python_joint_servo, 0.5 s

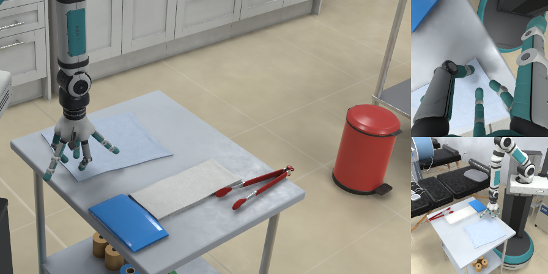R joints 56 39 140 -5 1 -96, 228 -247 52, 0 0 -100, 71 70 0, 42, tips 0 -29 146, 109 -36 132, 17 23 146, -17 23 146, -109 -36 132. Torso joints 788. Camera -1278 -594 1179, 83 0 -55, 6 -99 9
arm.servo_j([0.974, 0.672, 2.448, -0.081, 0.018, -1.672])
arm.gripper.move(0.042)
arm.move_thumb(0.000, -0.029, 0.146)
arm.move_index(0.109, -0.036, 0.132)
arm.move_middle(0.017, 0.023, 0.146)
arm.move_ring(-0.017, 0.023, 0.146)
arm.move_little(-0.109, -0.036, 0.132)
torso.move(0.788)

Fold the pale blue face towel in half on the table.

arm.servo_j([0.964, 0.719, 2.427, -0.092, -0.005, -1.664])
arm.gripper.move(0.043)
arm.move_thumb(0.000, -0.030, 0.146)
arm.move_index(0.113, -0.037, 0.129)
arm.move_middle(0.018, 0.023, 0.146)
arm.move_ring(-0.018, 0.023, 0.146)
arm.move_little(-0.113, -0.037, 0.129)
